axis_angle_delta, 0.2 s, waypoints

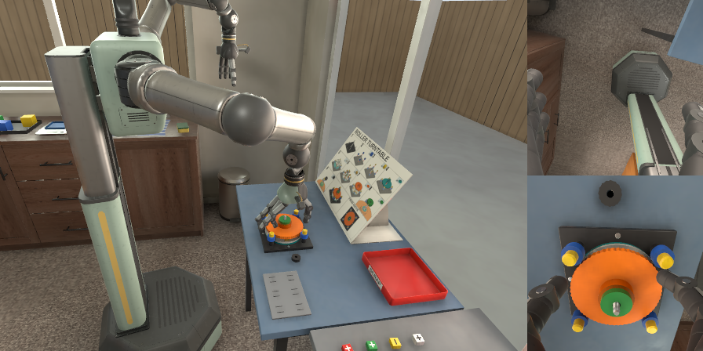R 455 -359 96, 0 0 -100, -100 7 0, 86, tips 0 -56 145, 23 102 129, 0 48 146, -23 100 131. L 420 269 415, 0 0 -100, 0 -100 0, 126, tips 0 76 145, 23 -74 147, 0 -74 147, -23 -74 147. Base. Camera 91 -1064 696, 31 82 -48, 94 -34 4

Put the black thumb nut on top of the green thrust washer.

right position: -0.2 -1.7 -0.5; rotation: 0.02 0.04 -1.00 1.5; gripper: 6.8; thumb: 0.0 0.8 0.0; index: 0.0 0.0 0.0; middle: 0.0 -1.2 0.0; ring: 0.0 0.3 -0.3
left position: 0.0 0.0 0.0; rotation: -0.07 -0.99 -0.07 0.1
base: 0.0 0.0 0.0
